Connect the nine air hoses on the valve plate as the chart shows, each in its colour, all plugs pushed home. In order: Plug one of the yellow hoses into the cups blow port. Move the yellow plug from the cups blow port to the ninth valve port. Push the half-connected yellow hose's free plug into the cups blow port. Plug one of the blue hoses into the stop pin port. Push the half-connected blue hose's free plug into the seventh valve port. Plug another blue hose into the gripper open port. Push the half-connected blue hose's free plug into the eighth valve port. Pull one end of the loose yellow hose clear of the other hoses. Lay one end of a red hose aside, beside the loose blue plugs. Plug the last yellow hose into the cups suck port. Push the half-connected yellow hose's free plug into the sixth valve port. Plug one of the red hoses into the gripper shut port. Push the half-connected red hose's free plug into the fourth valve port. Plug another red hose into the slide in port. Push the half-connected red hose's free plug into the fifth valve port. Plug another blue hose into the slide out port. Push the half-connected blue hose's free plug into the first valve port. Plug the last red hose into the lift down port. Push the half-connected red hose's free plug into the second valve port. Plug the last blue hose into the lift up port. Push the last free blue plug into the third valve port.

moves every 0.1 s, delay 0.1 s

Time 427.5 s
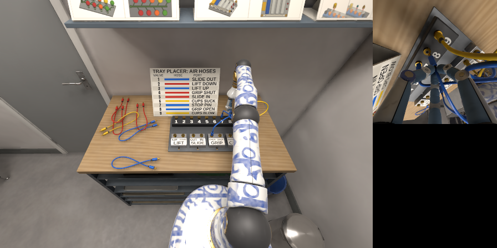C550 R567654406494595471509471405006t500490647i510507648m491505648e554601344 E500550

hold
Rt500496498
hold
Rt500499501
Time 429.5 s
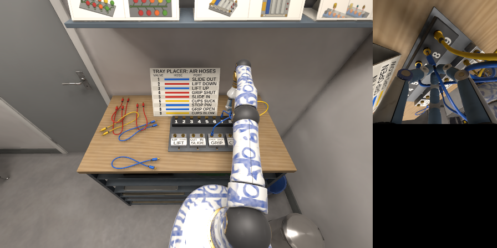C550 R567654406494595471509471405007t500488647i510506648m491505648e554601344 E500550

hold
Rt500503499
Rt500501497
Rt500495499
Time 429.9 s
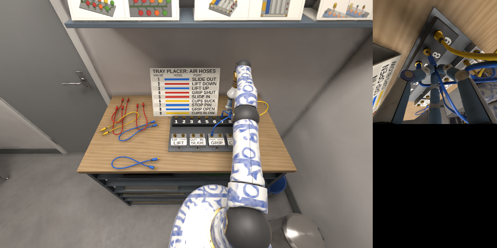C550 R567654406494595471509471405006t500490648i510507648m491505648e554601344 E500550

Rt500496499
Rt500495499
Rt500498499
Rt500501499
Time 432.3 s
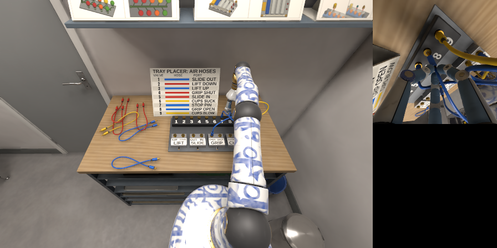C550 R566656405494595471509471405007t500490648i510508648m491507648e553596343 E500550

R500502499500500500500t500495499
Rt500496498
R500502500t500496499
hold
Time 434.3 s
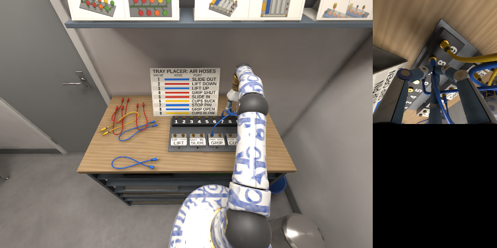C550 R568657409498599483509484402005t500488647i507507648m492507648e553584340 E500550

Rt500509498i499501500m505493498
Rt500508497i500497499m505490496
Rt500508496i500495498m505489495
Rt500506495m504489495
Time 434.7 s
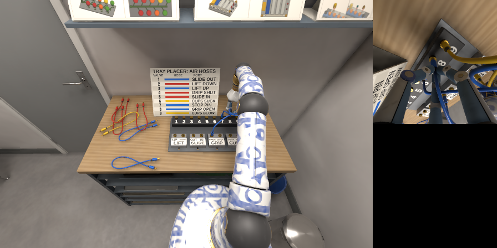C550 R568657409498599484509484402004t500491648i507507648m493508648e553584340 E500550

Rt500504496i500494498
Rt500503496i499493497
hold
hold
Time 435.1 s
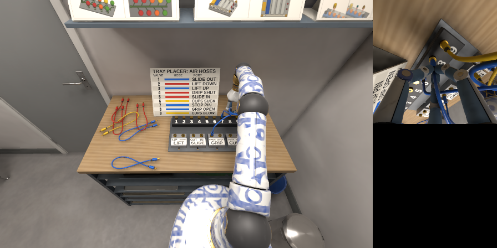C550 R568657409498599483509484402004t500488646i508502646m493505647e553584340 E500550

hold
hold
R501502501
R501503501
R501504501
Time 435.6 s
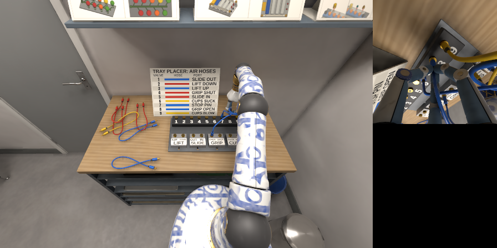C550 R568658409498599484509484402004t500487646i509501646m493505647e553584340 E500550

R502505501
R501507501
R500509500
R500510500t500503501i498503501m500499500
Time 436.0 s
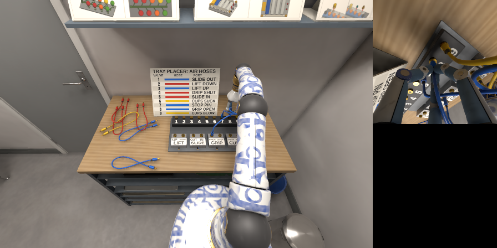C550 R569659409498599484509484402004t500488646i509501646m493505647e553585341 E500550

R500510501t500505501i496506501m500498500
R500509501i494505500m501496499
R500506500t500504501i493505500m503493498
Ri492502499m504489497
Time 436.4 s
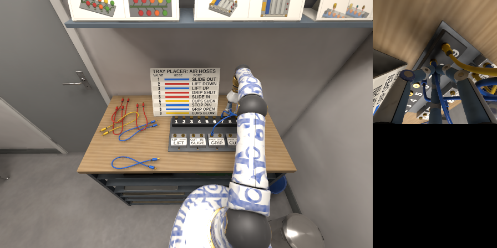C550 R569660409498599484509484402004t500492647i508506648m491508648e553586341 E500550

R500505499500500500500t500501500i492500497m505488495
R500506499
hold
R500505500t500499499i502497498m501498498
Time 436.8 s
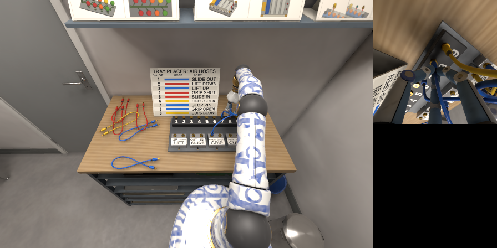C550 R569660409498599484509485402004t500491647i505509648m491507648e553585341 E500550

R501502500500500500500t500493499i508500498m496500498
R501500501t500486499i515503498m490503498
R501499501501500500500t500484499i516503498m489504498
Rt500492500i513503500m490504499
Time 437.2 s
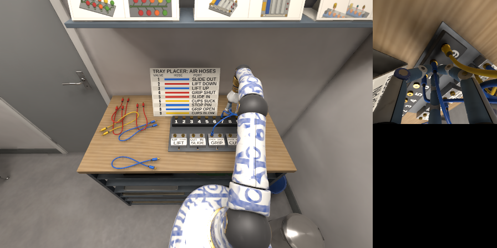C550 R569660409498599485509485402022t500479646i516510645m484509646e553585340 E500550

Rt500499501i504501501m492504500
hold
R500498500t500502500i498500501
R500487500i498500501m498502501
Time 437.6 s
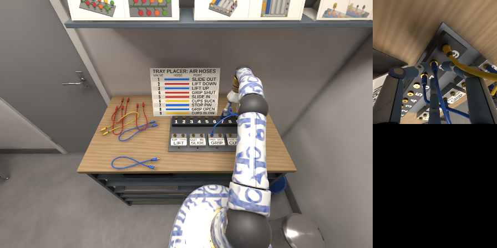C550 R569660409498599485509485402031t500478647i521511646m478511645e553585340 E500550

R499474500t500501500i498500501m500502501
R499467499
R498468498i498499500m501501501
R499474499m503499501
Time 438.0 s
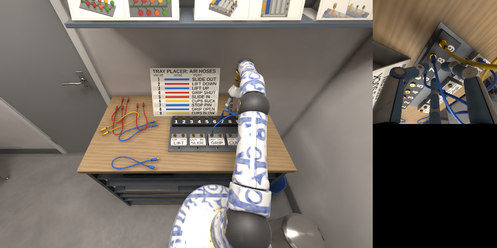C550 R569648409498599485509486401030t500479647i519511647m478513646e553581339 E500550

R500480500
R500490501m503498500
R500497500
hold
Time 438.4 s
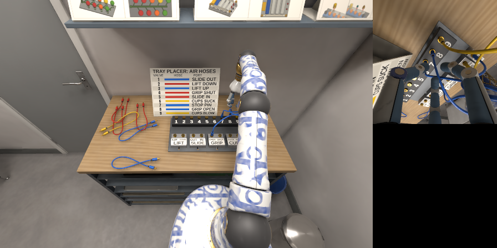C550 R569643409498599485509485401027t500479647i518510647m481511647e553581339 E500550

hold
R494477502509496499500t500498500i502501500m499500500
R485458504516490498500
R469459499514481499500
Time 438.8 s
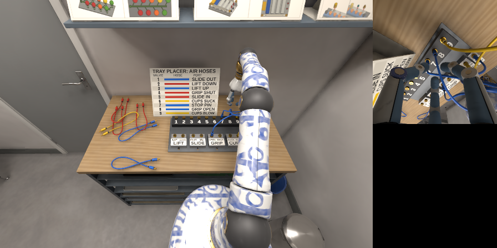C550 R566634411500600496516497401028t500478647i519511647m481511647e550569332 E500550

R458477499507473500500
R453490499503470500500
R452494497501469500500
R455496494499469499500
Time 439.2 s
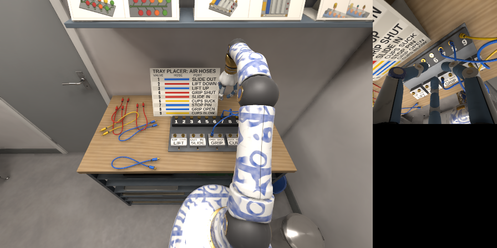C550 R547627411500600503554503416030t500477647i520511647m480511647e543559327 E500550

R459499493499469499500
R461500491499469499500
R464499489499469499500
R464500489498470499500
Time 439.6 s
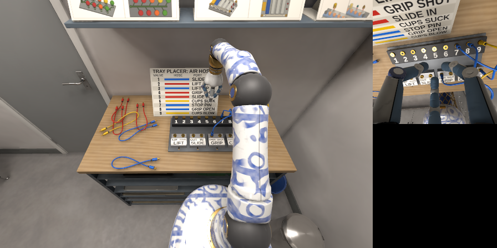C550 R530627408501600502586500449030t500477647i520511647m480511647e538557325 E500550

R462502488498469499500
R461503486499469499500e492496496
R460502483499470499500
R460503480499470500500
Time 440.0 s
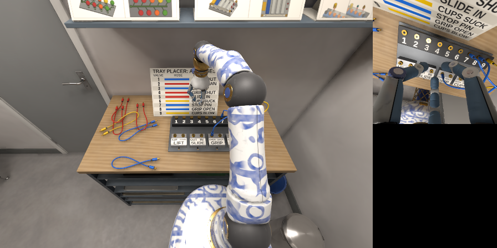C550 R513628403502600501600498492030t500477647i520511647m480511647e533555323 E500550

R457505477499469500500
R456506475499469500500
R456506475500470501500
R464505481500476501500
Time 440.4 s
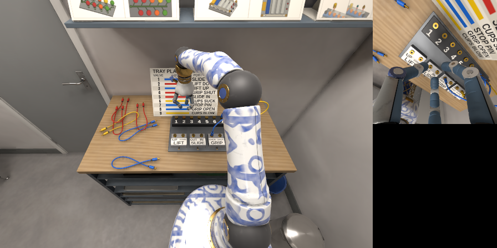C550 R494630393502600501593498537030t500477647i520511647m480511647e529552319 E500550

R474503487500483501500
R487502494499491500500
hold
hold
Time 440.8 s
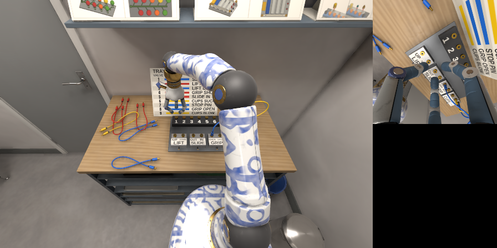C550 R486631389502600501586498551030t500477647i520511647m480511647e526552319 E500550

hold
B500501500
R500500500 B500505500
B500511500
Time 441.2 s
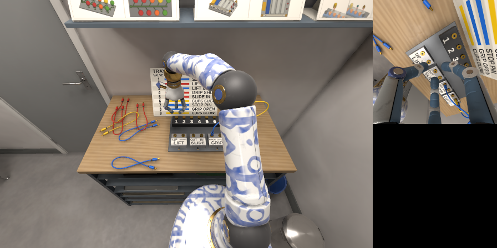C550 R486631389501600501586498551030t500477647i520511647m480511647e526552319 E500550

B500516500
B500522500
B500527500
B500532500
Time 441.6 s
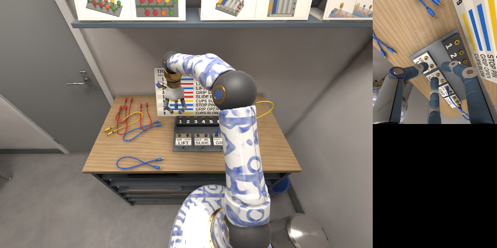C550 R486631389501600501586498551030t500477647i520511647m480511647e526552319 E500550

B500537501
B500541501
B501544501
B501547500
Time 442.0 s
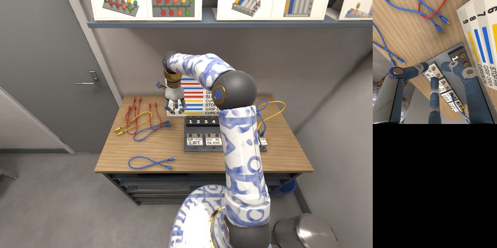C550 R486631390502600501586498551030t500477647i520511647m480511647e526552319 E500550

B500551500
B500553500
B500553501
B500554501
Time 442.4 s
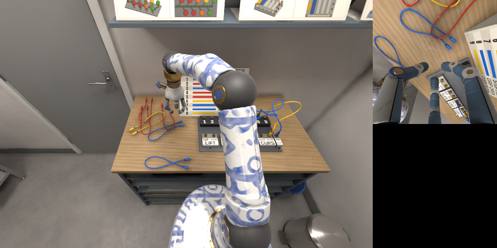C550 R486631389502600501586498551030t500477647i520511647m480511647e526552319 E500550

B500555501
B501555500
B501554500
B500551501
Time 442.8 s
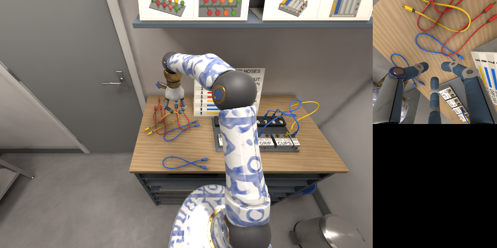C550 R487632389502600501586498551030t500477647i520511647m480511647e526552319 E500550

B500549501
B500547500
B500543500
B500539501
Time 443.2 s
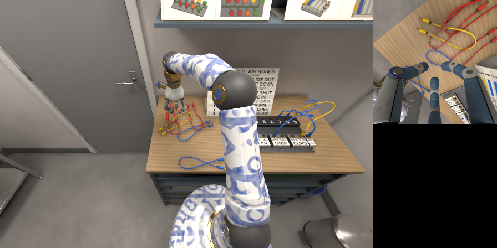C550 R487632389502600501586498551030t500477647i520511647m480511647e527552319 E500550

B500535501
B500530500
B500525500
B500519500
